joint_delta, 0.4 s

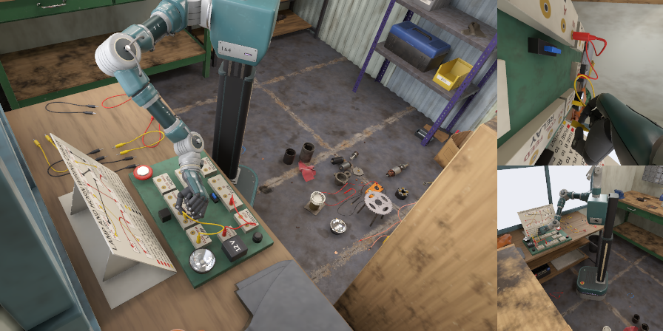R joints 89 19 -135 97 -10 -53 61, 628 0 859, 80 -29 -53, 36 93 3, 1, tips 18 35 106, 19 55 108, 7 46 62, -10 43 55, -22 42 51. Torso joints 719. Base. Camera 1211 182 1791, -67 -3 -74, -19 97 14

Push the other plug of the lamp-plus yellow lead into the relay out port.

R470517535484490515467499t501506497i501495497m500500500r500499500l500500500 T499
